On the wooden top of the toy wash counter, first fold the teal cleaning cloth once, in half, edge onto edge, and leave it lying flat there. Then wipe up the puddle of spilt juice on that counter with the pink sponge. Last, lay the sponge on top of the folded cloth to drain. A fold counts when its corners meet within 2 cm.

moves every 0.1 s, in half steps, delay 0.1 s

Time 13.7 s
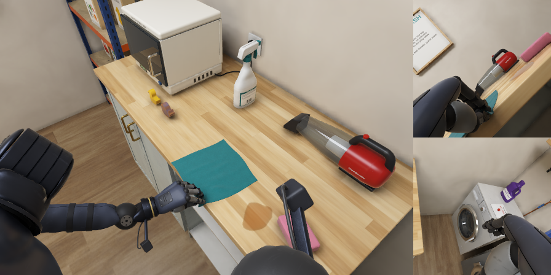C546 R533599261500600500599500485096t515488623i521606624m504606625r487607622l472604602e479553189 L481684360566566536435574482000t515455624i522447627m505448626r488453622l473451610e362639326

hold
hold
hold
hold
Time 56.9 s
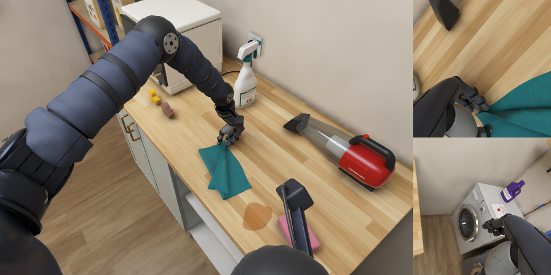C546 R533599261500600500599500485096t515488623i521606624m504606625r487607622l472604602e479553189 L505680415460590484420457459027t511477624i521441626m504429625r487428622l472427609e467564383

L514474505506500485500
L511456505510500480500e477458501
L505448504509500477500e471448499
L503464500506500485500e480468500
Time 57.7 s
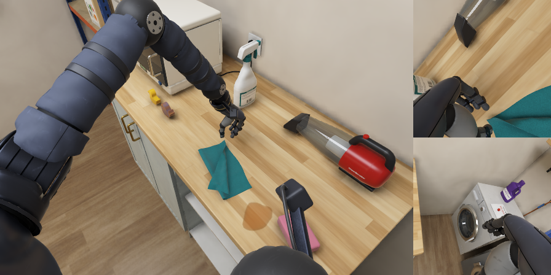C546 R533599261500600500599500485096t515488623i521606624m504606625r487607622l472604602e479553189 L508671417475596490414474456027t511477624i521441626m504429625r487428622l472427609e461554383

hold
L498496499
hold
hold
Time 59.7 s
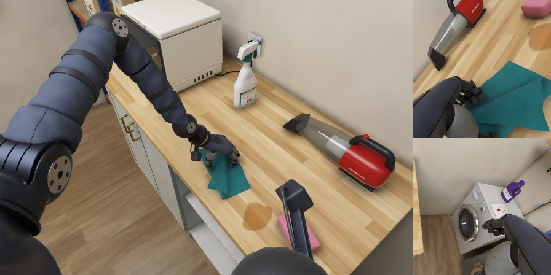C546 R532599261500600500599500485096t515488623i521606624m504606625r487607622l472604602e479553189 L500683392500600500401500485058t515490624i521417626m504417625r487416622l472414609e438565396

Lt501499500
hold
L491502499499498502500
L482502497499494502500
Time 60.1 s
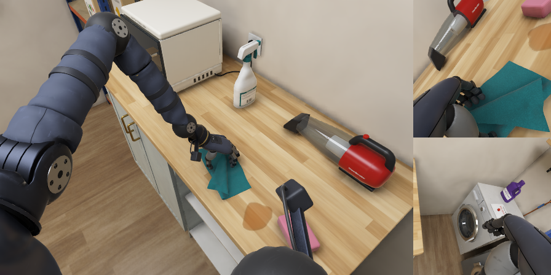C546 R532599261500600500599500485096t515488623i521606624m504606625r487607622l472604602e479553189 L500683392500600500401500485058t515490624i521417625m504417625r487416622l472414609e438565396

L473504493499490502500m500500501
L467504491500488503500
L461504489500488503500i500502500m500500501
L458504489499486502500t500501500
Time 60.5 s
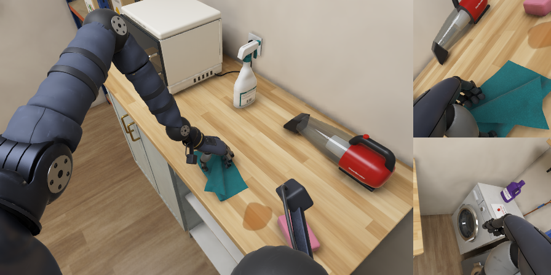C546 R533599261500600500599500485096t515488623i521606624m504606625r487607622l472604602e479553189 L495683391500600500403500477058t515489624i521416626m504416626r487416622l472414609e438564395

L461504489499486502500m500501500
L463504490499486502500
L464504491499488502500t500502501i500499500
L470504493499490502500m500501500
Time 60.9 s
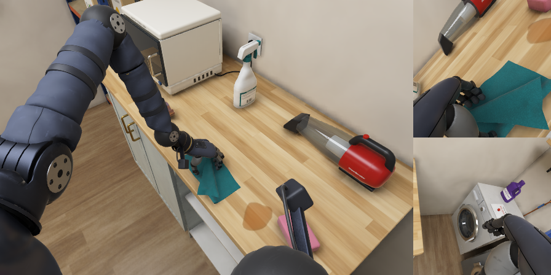C546 R533599261500600500599500485096t515488623i521606624m504606625r487607622l472604602e479553189 L487683388500600500405500468057t515489624i521417626m504416625r487416622l472414609e437561395

L476504495499492502500
L481504496500494503500t500502500m500501500
hold
hold
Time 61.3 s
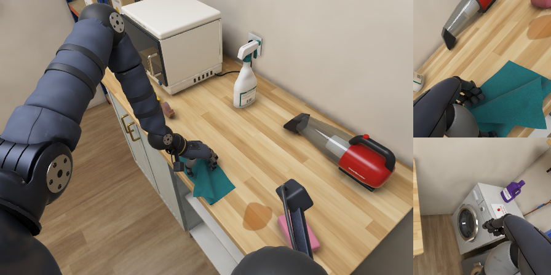C546 R533599261500600500599500485096t515488623i521606624m504606625r487607622l472604602e479553189 L483683387500600500407500463058t515489625i521416625m504416625r487416622l472414609e437561395

hold
L497484498501498496500i500502500m500502500r500502500l500502500
L493466492503500490500t500497500i500505500m500505500r500505500l500506500
L485458477507502480500m500505500
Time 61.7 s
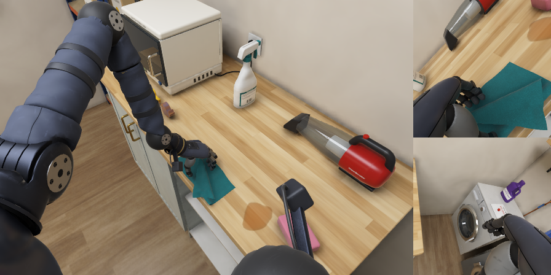C546 R533599262500600500599500485096t515488623i521606624m504606625r487607622l472604602e479553189 L483681387502600501407502463058t515490625i521417625m504418625r487417622l472415609e437559395

L477460456511502471500t500496500i500505500m500505500r500505500l500504500e493496500
L475474440512502467500t500496500e499530509
L475494430511502464500t500496500e500570520
L479514430511502464500t500495500i500503500m500502500
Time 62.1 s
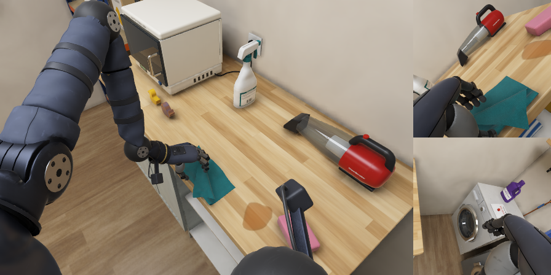C546 R532599261500600500599500485096t515488623i521606624m504606625r487607622l472604602e479553189 L479673377524597509410525466048t515486625i521423626m504423625r488423622l472420609e435559395

L484528437513502465500t501483497i500510498m500505499
L488538452513502465500t500499500i500501500m499500500
L490544466511502464500i500498500m500499500
L493542480513502465500
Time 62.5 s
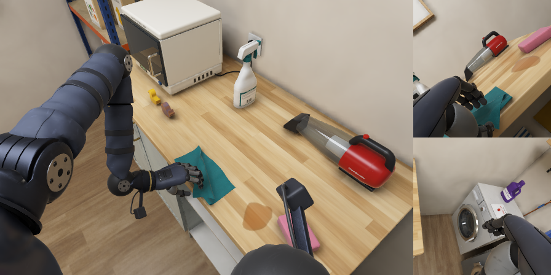C546 R533599262500600500599500485096t515488623i521606624m504606625r487607622l472604602e479553189 L477678366546587516418549470032t516475623i521429624m504426625r488423622l472421609e434585398

L498534493512502467500
L508522503510502473500
L515512511508500479500
L516504512505500486500
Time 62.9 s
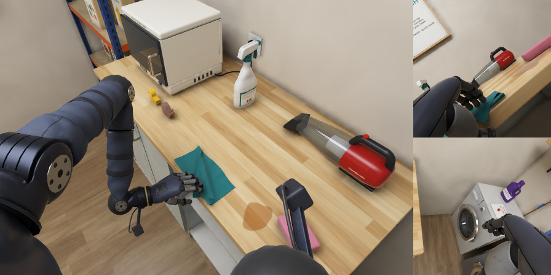C546 R533599262500600500599500485096t515488623i521606624m504606625r487607622l472604602e479553189 L478685364568570523434571477043t515482625i521424625m504424625r488423622l472421609e431605396

L515498511502500494500
hold
L503500502501500498500
hold
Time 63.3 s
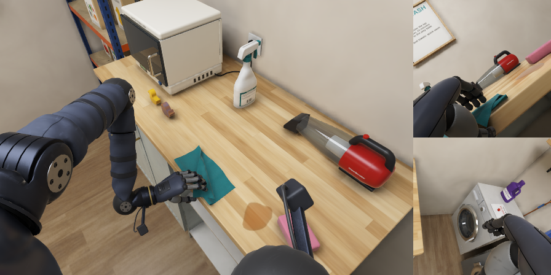C546 R533599261500600500599500485096t515488623i521606624m504606625r487607622l472604602e479553189 L480685366571566524437575478043t515482625i521424625m504424625r488423622l472421609e431607395

hold
hold
hold
hold
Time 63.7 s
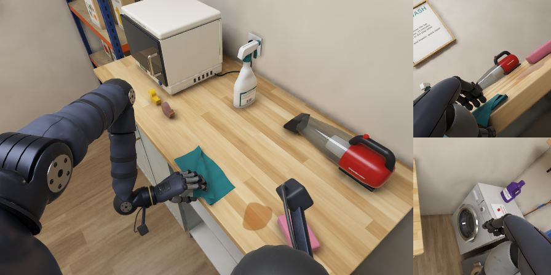C546 R533599262500600500599500485096t515488623i521606624m504606625r487607622l472604602e479553189 L481685366571566524438575478043t515482625i521424625m504424625r488423622l472421609e431607395

hold
hold
L497498498t500494500i500505500m500505500r500506500l500506500
L495494496
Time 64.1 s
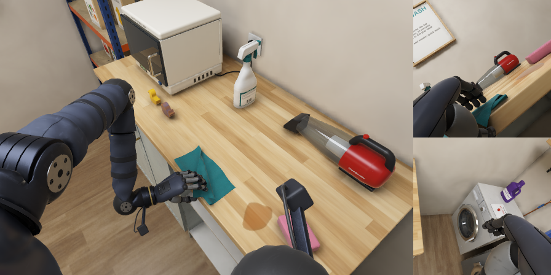C546 R533599261500600500599500485096t515488623i521606624m504606625r487607622l472604602e479553189 L481685366571566524438575478043t515482625i521424625m504424625r488423622l472421609e431607395

L494490498
L494490498t500495500i500505500m500505500r500506500l500505500
L496490499t500495500m500505500r500506500l500505500
L496490499t500495500i500505500m500505500r500506500l500505500
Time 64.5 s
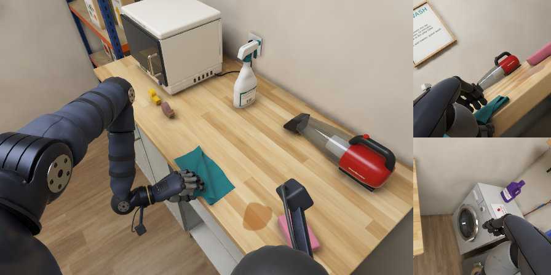C546 R533599261500600500599500485096t515488623i521606624m504606625r487607622l472604602e479553189 L479683366571566524438575478030t515476625i521430625m504431625r488431622l472428609e431606395

Lt500495500i500505500m500505500r500506500l501505500
L498496499t500495500i500505500m500505500r500506500l501505500
Lt500495500i500505500m500505500r500506500l500505500
L499498502t500494500i500505500m500505500r500506500l500505500
